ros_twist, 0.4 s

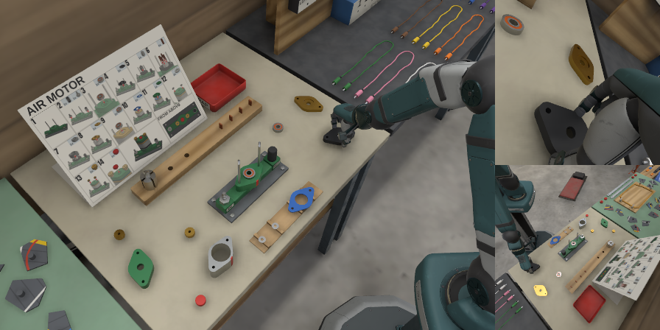R 222 -529 22, 0 -2 -100, 27 -96 2, 35, tips 15 11 124, 15 77 125, 6 44 67. Base. Camera 514 238 964, -2 -58 -82, -100 3 0

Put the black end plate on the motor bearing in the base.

twist: {linear: {x: 0.000, y: 0.001, z: 0.006}, angular: {x: 0.00, y: 0.00, z: 0.00}}
gripper: {position: 0.020}
thumb: {thumb_x: 0.000, thumb_y: 0.000, thumb_z: 0.000}
index: {index_x: 0.000, index_y: -0.003, index_z: -0.002}
middle: {middle_x: 0.000, middle_y: 0.001, middle_z: -0.007}
cmd_vel: {linear: {x: 0.000, y: 0.000}, angular: {z: 0.000}}
